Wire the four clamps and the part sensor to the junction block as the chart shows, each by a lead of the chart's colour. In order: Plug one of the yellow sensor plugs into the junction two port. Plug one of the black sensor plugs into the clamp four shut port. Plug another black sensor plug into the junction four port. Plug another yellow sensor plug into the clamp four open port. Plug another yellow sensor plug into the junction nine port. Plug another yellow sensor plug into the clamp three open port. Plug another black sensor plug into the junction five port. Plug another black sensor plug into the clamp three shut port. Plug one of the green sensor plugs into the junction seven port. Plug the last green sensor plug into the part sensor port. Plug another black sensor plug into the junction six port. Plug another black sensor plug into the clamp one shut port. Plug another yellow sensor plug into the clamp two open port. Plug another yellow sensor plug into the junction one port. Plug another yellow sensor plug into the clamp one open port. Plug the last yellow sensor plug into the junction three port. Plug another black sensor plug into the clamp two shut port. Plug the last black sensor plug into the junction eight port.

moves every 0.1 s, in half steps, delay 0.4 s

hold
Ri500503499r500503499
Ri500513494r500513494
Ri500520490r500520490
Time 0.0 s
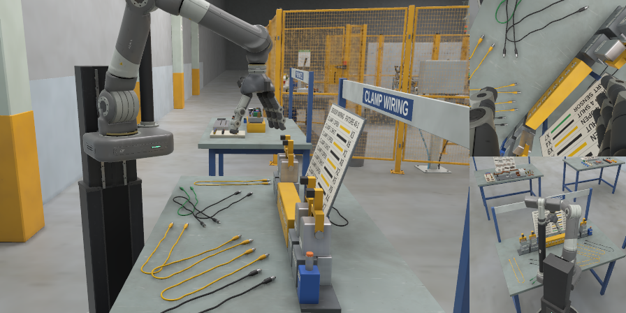C513 R519547620497600501583502556153t500408676i530590678m500590678r470590678e425446623

Ri500527483r500527483
Ri500521485r500521485
Ri500513490r500513490
Ri500507494r500507494
hold
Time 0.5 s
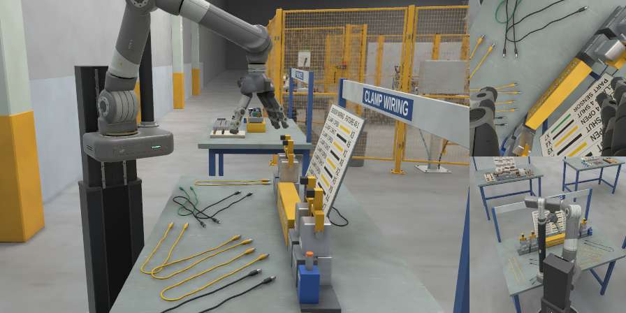C513 R519547620497600501583502556153t500407676i530611668m500590678r470611668e425446623

hold
R500496500i500502498r500502498
R500484500e500484500
R500468500e500468500
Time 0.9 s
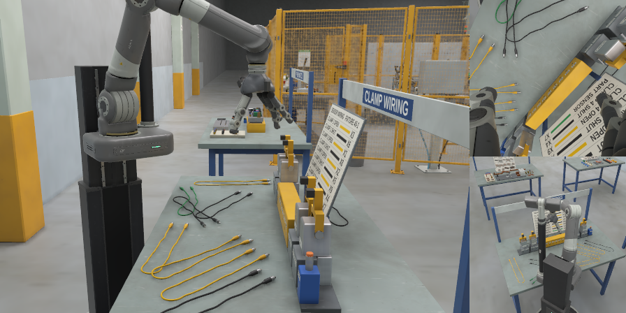C513 R519547620497600501583502556153t500407676i530623658m500590678r470623658e425446623

R498456501e500458500
R498450501e496456502
R500450500e498458501
R499458498e500460500
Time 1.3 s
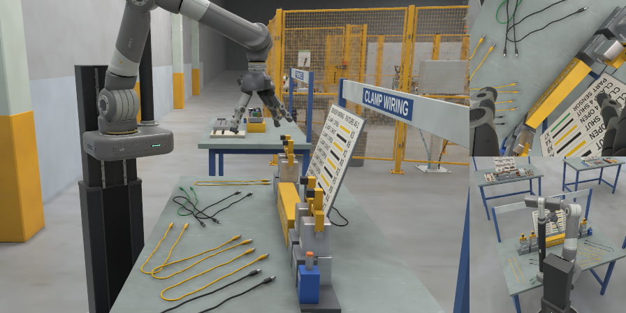C513 R519544620497600501583502556153t500407676i530622659m500590678r470622659e424443623

R499462498e502460499
R500460500e500460500
R500460500e500460500
R500460500e500460500
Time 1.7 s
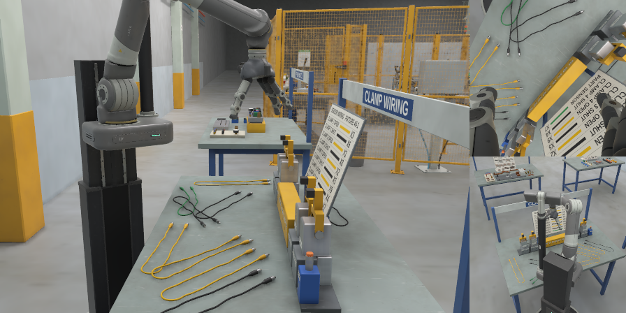C513 R519533620497600501583502556153t500407676i530622659m500590678r470622659e424433623

R500460500e500460500
R500464500e502460499
R500476500e506464498
hold
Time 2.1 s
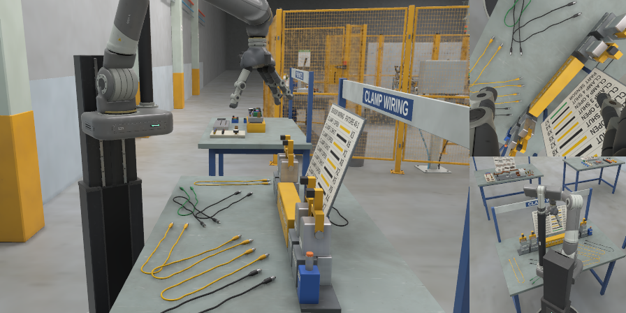C513 R519524620497600501583502556153t500407676i530622659m500590678r470622659e424424623

hold
hold
hold
hold
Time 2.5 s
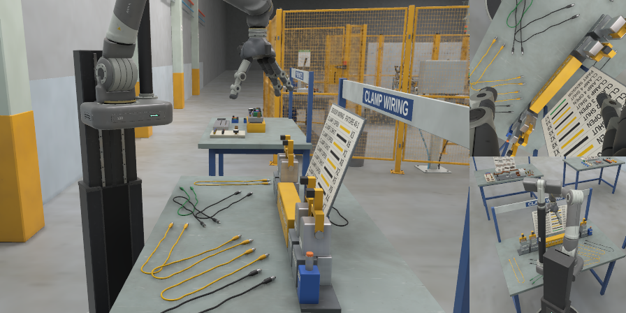C513 R519519620497600501583502556153t500407676i530622659m500590678r470622659e425417623

B500500499
B501500493
B501500482
B502500469
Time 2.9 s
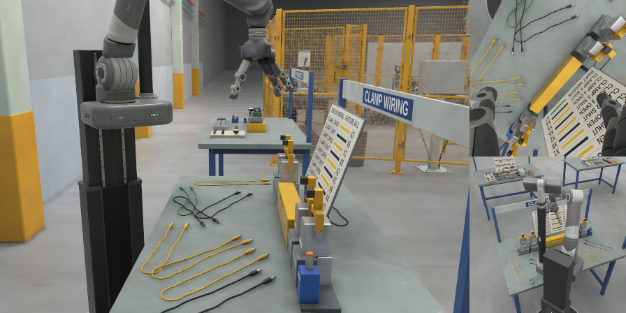C513 R519519620497600501583502556153t500407676i530622659m500590678r470622659e425418623

R498500496 B503500457
R498500496 B504500447
B505500439
R499498498 B505500433
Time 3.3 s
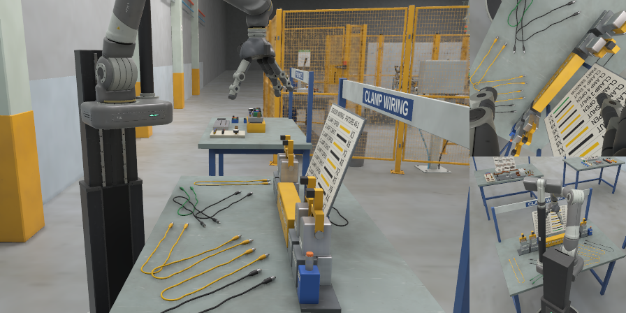C513 R517519613497600501586502551153t500407676i530622659m500590678r470622659e423418620

B505500428
R497500499 B506500425
B506500424
B505500426
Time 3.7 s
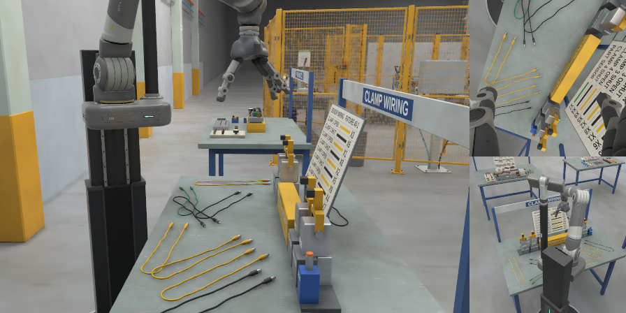C513 R508519587498600502594502535153t500407676i530622659m500590678r470622659e417418612

B505500430
B505500435
B505500442
B504500452
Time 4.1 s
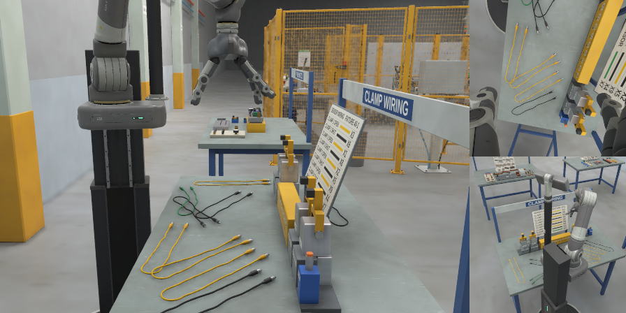C513 R490519558498600502599502512153t500407676i530622659m500590678r470622659e408418604

R501498502 B503500463
R502498504 B502500474
B501500486
R503500503 B503500496
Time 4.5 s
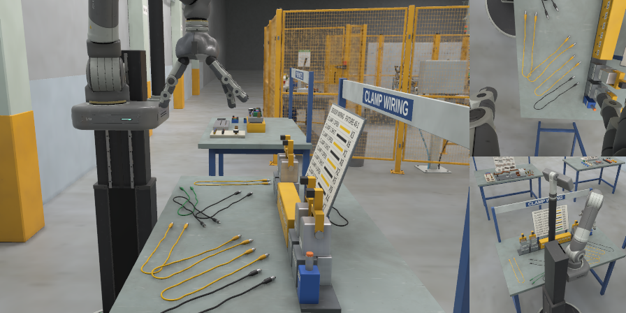C513 R472519539499600503600501494153t500407676i530622659m500590678r470622659e399418599

B510500499
B520500498
B531500496
R497502493 B540500493
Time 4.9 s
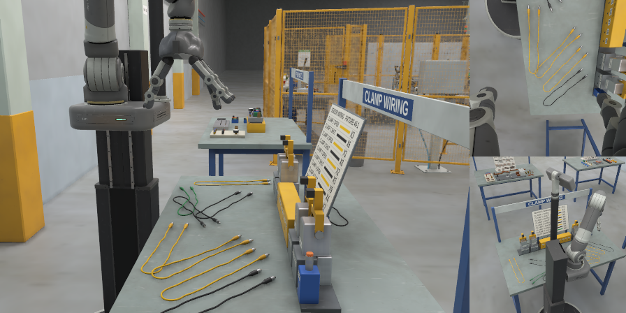C513 R467519535499600503599501489153t500407676i530622659m500590678r470622659e396417597

B548499492
B555499491
B561499492
B564499491
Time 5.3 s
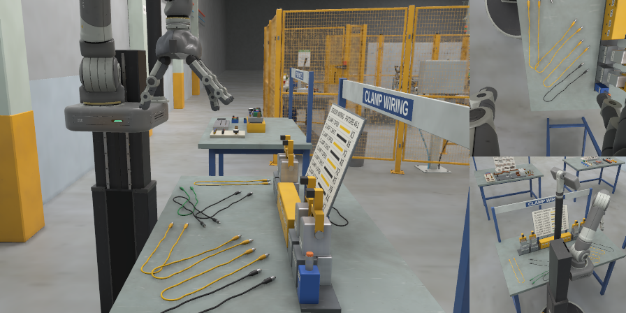C513 R465519522499600502599502488153t500407676i530622659m500590678r470622659e395417585

B566499491
B566499492
B564500492
B560500492
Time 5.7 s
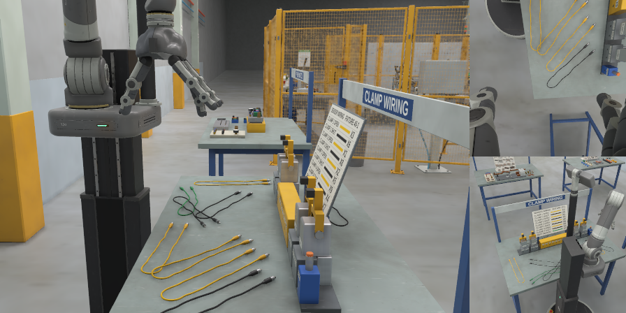C513 R458519493499600503599502485153t500407676i530622659m500590678r470622659e390417559

B556499491
B548499492
B540500495
B531500497
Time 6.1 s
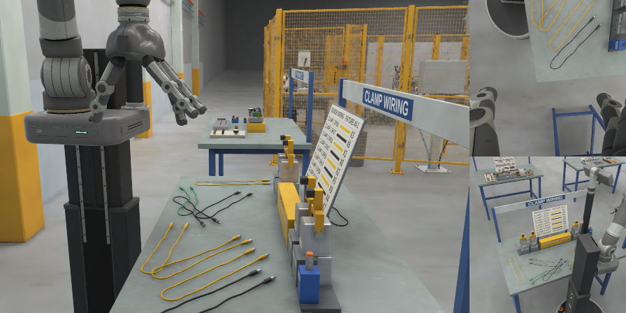C513 R450519463499600503599502483153t500407676i530622659m500590678r470622659e384418530

B521500497
B509500498
B502500502
B500500508
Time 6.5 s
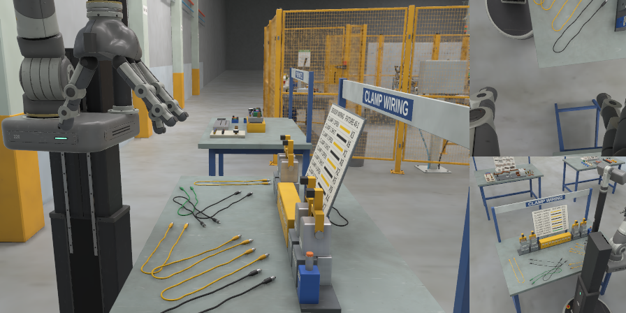C513 R444519444499600503598502481153t500407676i530622659m500590678r470622659e380418512

B500500516
B499500524
B499500531
R502498504 B500500538
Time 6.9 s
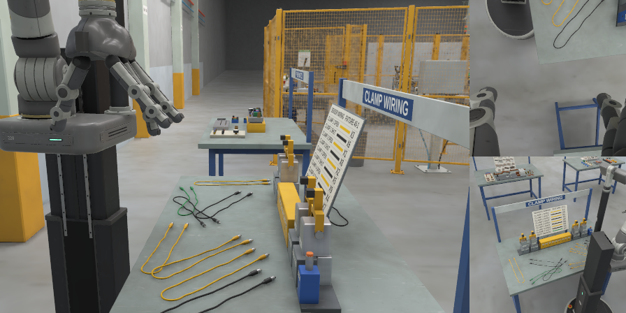C513 R445519442499600503598501482153t500407676i530622659m500590678r470622659e379418510

B500500544
R502500499 B500500550
B500500556
B500500562
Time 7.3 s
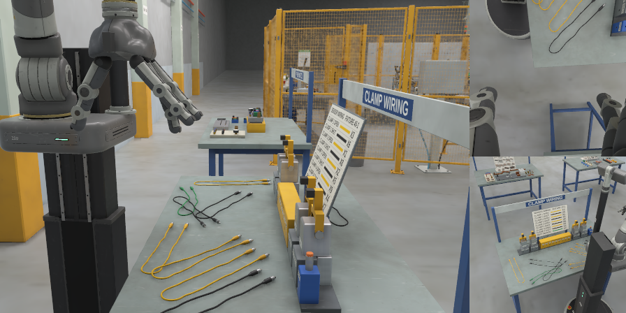C513 R455519449499600503600501491153t500407676i530622659m500590678r470622659e384418511

B500500567
B500500570
B500500574
R499500503 B500500577
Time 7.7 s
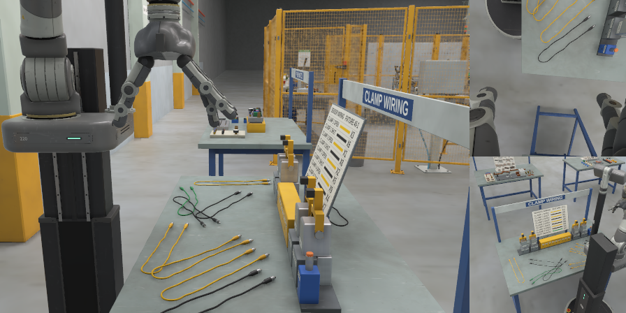C513 R473519465498600502600502508153t500407676i530622659m500590678r470622659e393418513

B500500579
B500500581
B500500582
B500500582
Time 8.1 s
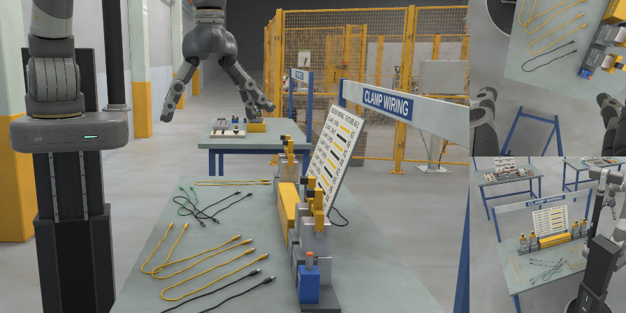C513 R492519490498600502595502530153t500407676i530622659m500590678r470622659e403418519

R500500500 B500500582
B500500581
B500500579
B500500576
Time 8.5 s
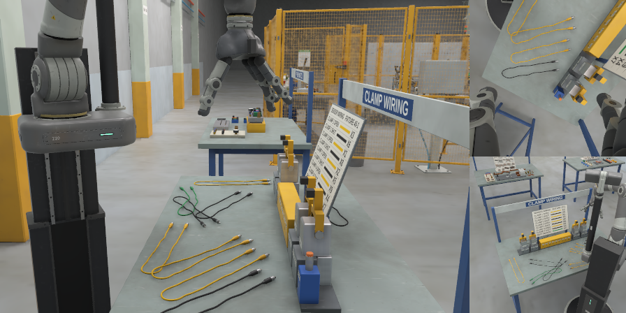C513 R506519522497600501585502553153t500407676i530622659m500590678r470622659e412418527

B500500573
B500500569
B500500564
B500500559
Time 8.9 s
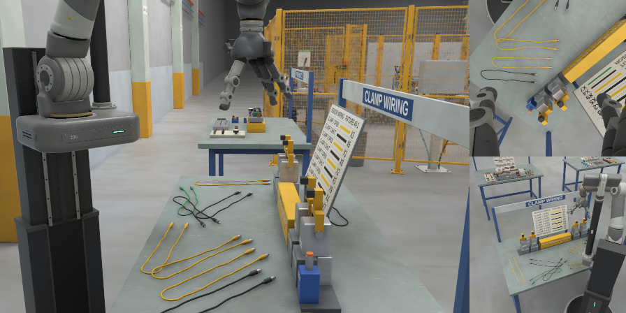C513 R512519555497600501569502572153t500407676i530622659m500590678r470622659e419418537

B500500554
B500500548
R501500497 B500500542
B500500536
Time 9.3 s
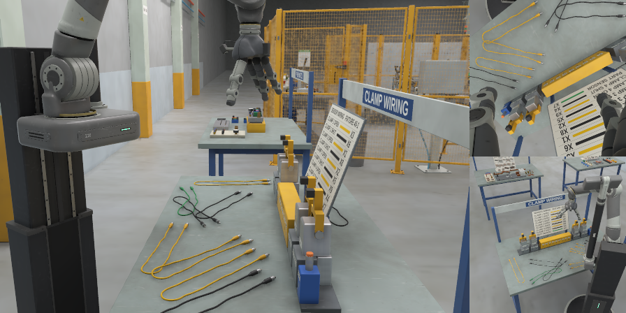C513 R510519583497600500554502584153t500407676i530622659m500590678r470622659e423418547

B500500528
R499500498 B500500521
B500500513
R501498497 B500500506
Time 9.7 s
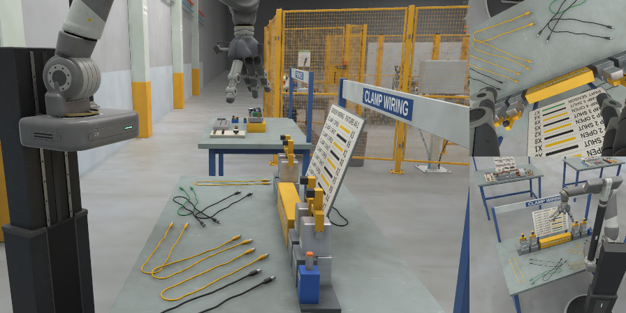C513 R506519601497600499542502591153t500407676i530622659m500590678r470622659e424418554

hold
hold
hold
R499524492t500502500i500502498m500498500r500502498
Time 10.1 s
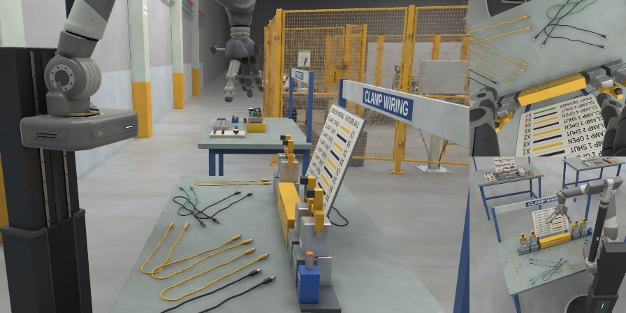C513 R504519606497600499538502593153t500407676i530622659m500590678r470622659e424418556

R498550481t500511500m500489500
R500564474500496500500t500512500m500488500
R499570472500492500500t500510499m500490499
R497584468500482500500t500508499m500490499
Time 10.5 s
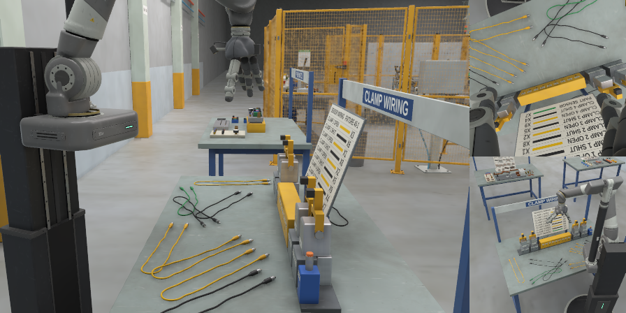C513 R504521606497600499538502593153t500408676i530622659m500590678r470622659e425418556

R497596462499474498500t500507500m500489500
R498602460501468497500t500507500m500488500
R498602460502462499500t500507500m500488500
R498600460500458500500t500507500m500488500
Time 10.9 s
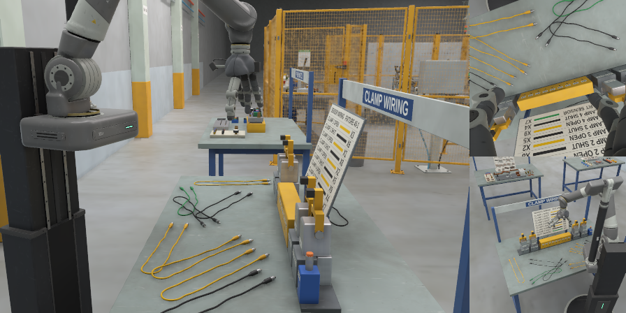C513 R503537599496600499531502595130t500422676i530622660m500574678r470622660e431420553

R499600461499458498500t500508499m500488500
R497600464501458497500t500508499m500488500
R497600462502458499500t500509499m500488495
R496602460500460500500t500509500m500488490
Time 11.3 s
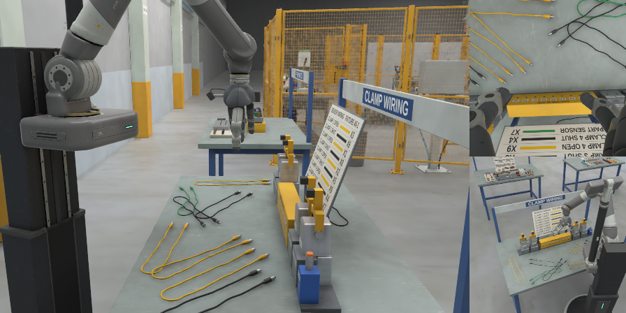C513 R503560591497600498503502600106t500430676i530622660m500559678r470621660e442427549

R496602460499464498500t500510500m500487483
R496600465501468497500t500510500m500489487
R496596465501472497500t500510499m500489493
R497584468499484498500t500512492m500490498
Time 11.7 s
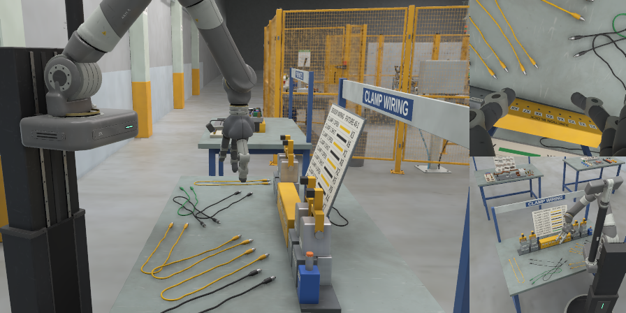C513 R501583582497600498471501596080t500439676i530622660m500543673r470621660e455438544

R498570475499492498500t500512488m500488500
R497556484t500512484m500495500
R498542486t500511489m500495500
R499524492t500509494
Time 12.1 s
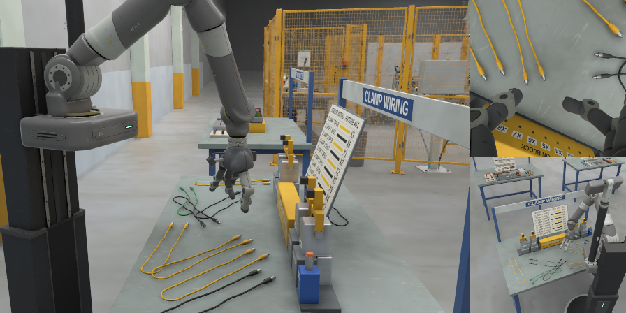C513 R500604575498600498452501588053t500452674i530622660m500528660r470621660e466451543

R501506497t500507499
Rt500505500
R500498500t500505501
R497504499t500506500
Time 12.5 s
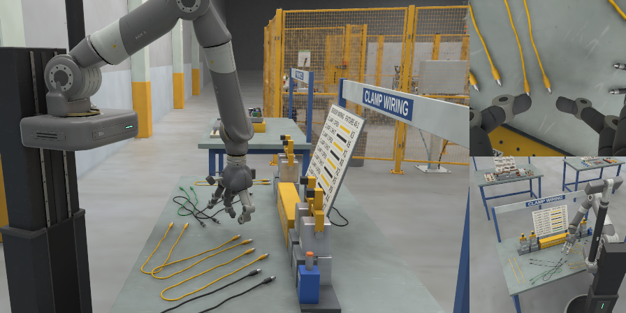C513 R499614572498600498451501587030t500467658i530622660m500520660r470622660e470457544

R491528493t500505500
R482552488t500501499m500499499
R484558489t500502499i500502498m500496498r500502498
R491550495t500500499i500503497m500499500r500503497
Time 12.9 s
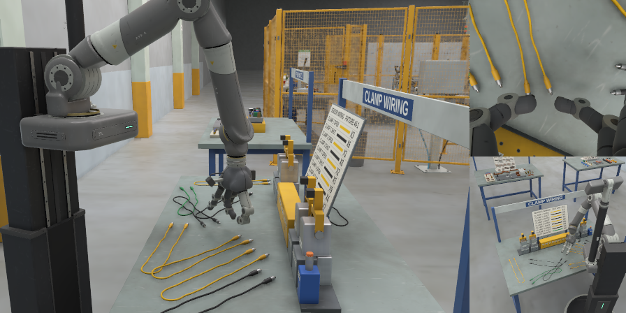C513 R499614572499600498451501587023t500473658i530622660m500520660r470622660e470457544

R497530497t500502499i500502498m500497499r500502498
Rt500502501i500505496m500502501r500505496
Rt500502501
Ri500504497r500504497
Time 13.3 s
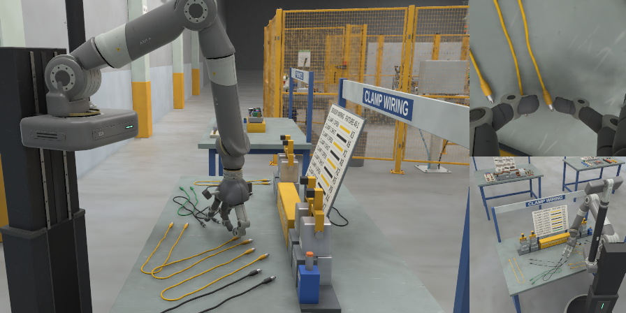C513 R496626570498600498451501587018t500476657i530621660m500517659r470621660e475465549

hold
R500502500
R500504500
R500504500
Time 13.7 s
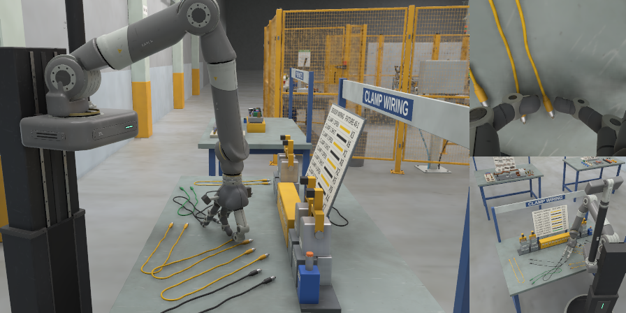C513 R496627570499600498451501587018t500478658i530625657m500519660r470625657e476466550

R500504500
R500504500
R500504500
R500504500
